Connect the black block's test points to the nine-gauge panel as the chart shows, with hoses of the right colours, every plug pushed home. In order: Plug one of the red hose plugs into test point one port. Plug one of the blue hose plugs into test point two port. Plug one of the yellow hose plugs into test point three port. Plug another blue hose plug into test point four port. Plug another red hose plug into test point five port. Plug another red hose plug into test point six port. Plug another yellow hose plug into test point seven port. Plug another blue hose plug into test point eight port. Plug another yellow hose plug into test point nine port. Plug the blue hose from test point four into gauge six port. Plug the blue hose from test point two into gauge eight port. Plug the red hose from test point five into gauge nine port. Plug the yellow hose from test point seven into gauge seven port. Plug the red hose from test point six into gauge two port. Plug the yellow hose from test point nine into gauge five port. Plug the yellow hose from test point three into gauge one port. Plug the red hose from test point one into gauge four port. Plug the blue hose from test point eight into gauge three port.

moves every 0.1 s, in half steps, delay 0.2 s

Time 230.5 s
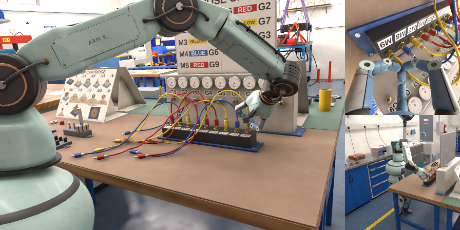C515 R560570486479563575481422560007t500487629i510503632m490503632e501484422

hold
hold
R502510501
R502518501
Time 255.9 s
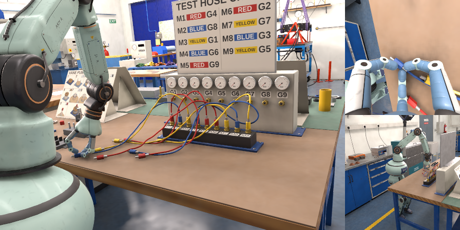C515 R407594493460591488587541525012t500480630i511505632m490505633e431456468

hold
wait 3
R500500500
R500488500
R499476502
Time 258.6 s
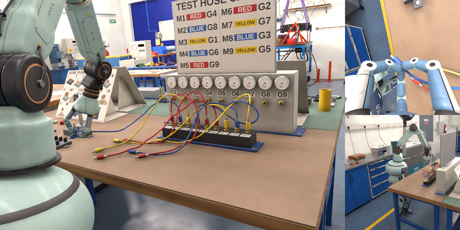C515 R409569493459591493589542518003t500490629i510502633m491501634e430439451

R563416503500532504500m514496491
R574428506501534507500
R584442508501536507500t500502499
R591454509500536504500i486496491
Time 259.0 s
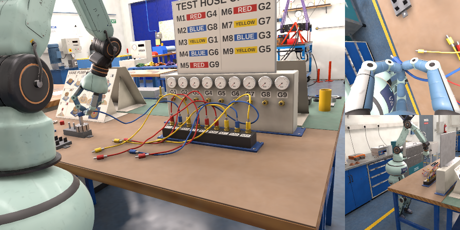C515 R422551494455589504589545497003t500490629i510501634m491501634e433430436

R592462510500536504500
R591468509502536505500
R589472508502536505500
R583474506500536504500
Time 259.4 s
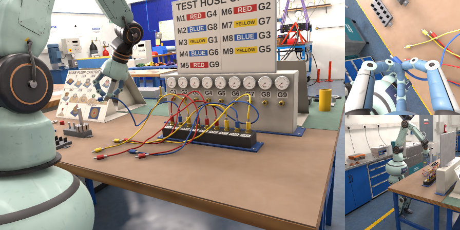C515 R442542497454587518583549473003t500490629i510501634m491501634e438429430

R583474506500536504500
R583476507502536505500
R581480507502536505500
R582482505501536503500
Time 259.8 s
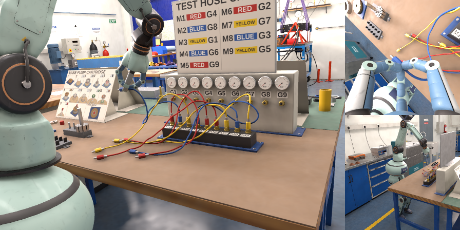C515 R461536498457585531570553453003t500490629i509501634m491501634e442429428

R582484505501536503500
R581486502502536505500
R583488501502538505500
R585492502502538505500
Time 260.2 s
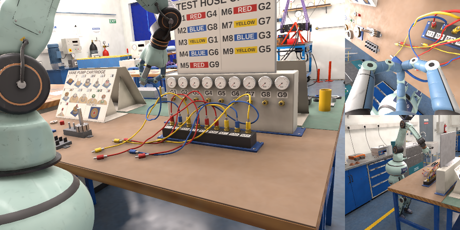C515 R479532499464583543553556436003t500490629i509501634m491501634e447431427

R582498503502536505500
R581502502500536504500
R581504500501538503500
R583508497503538503500
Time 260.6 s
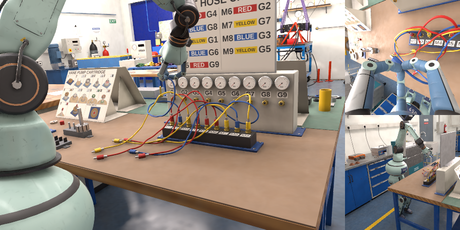C515 R497531500473581552531559425003t500490629i509501634m491501634e453433427

R585512493502536505500
R587516494502536505500
R587522494503536503500
R586528491501538503500
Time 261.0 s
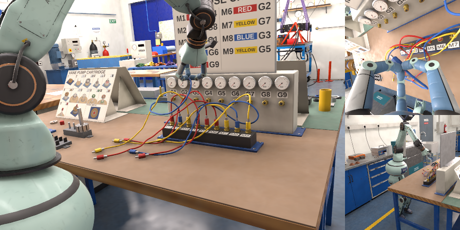C515 R516534499485579559507560421003t500490629i509501634m491501634e461437427

R586532489500538504500
R589534488502538505500
R592536487503538503500
R594536486501536503500
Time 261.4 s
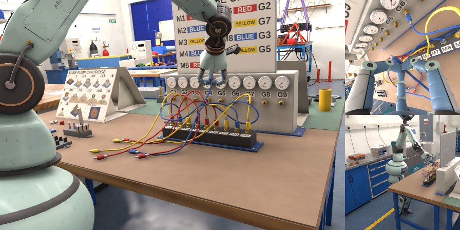C515 R536540497499579562482561423003t500490629i509501634m491501634e470444428

R595538485501536503500
R597538485503534503500
R595538491503532503500
R579540501501526503500
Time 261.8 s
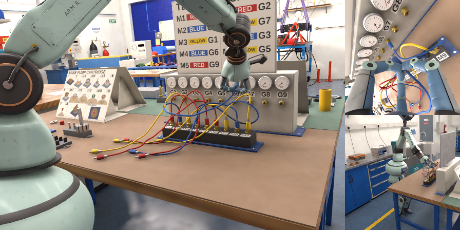C515 R557548494512578561460561431002t500490629i509501634m491501634e481454428

R562544509499522502500
R543544518500518500500
R527542523501512498500
R519542526500506500500
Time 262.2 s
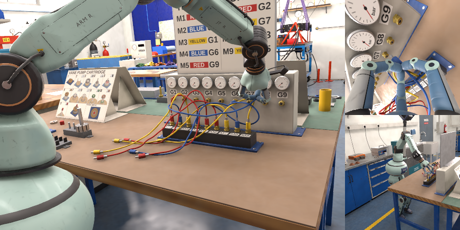C515 R572558495520578559447559439002t500490629i509501634m491501634e488465431

R511536523
R506520511501502498500t500503499
hold
R498500499
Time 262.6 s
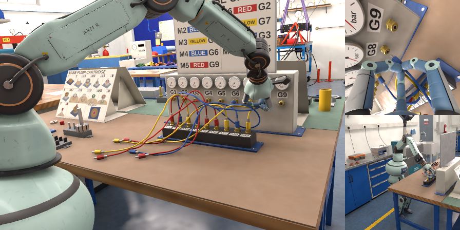C515 R575565499522578558446560441002t500490630i509501634m491501634e491472434

hold
hold
hold
hold
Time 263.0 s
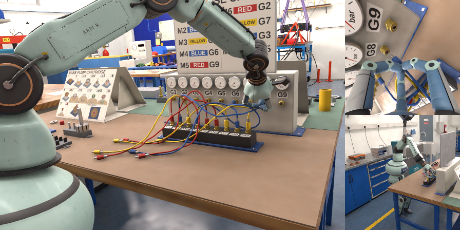C515 R575565499523578558446560441002t500491630i509501634m491501634e491472434

hold
hold
hold
hold
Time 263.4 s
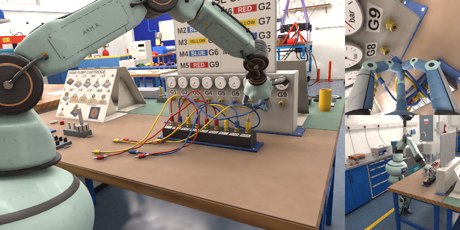C515 R575565499523578558446560441002t500491630i509501634m491501634e491472434

hold
hold
hold
hold
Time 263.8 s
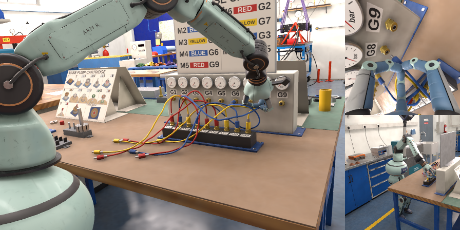C515 R575565499523578558446560441002t500491630i509501634m491501634e491472434

hold
R506496505500498500500
R512494508503498499500
R509498509
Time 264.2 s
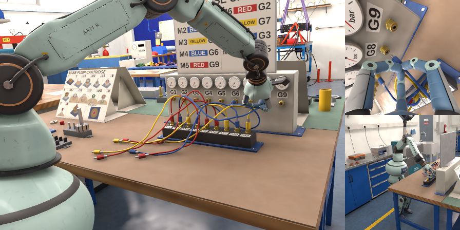C515 R575564499522578559446560441002t500491630i509501634m491501634e491472434

R505500509
R503502508
R503502508
R505502509
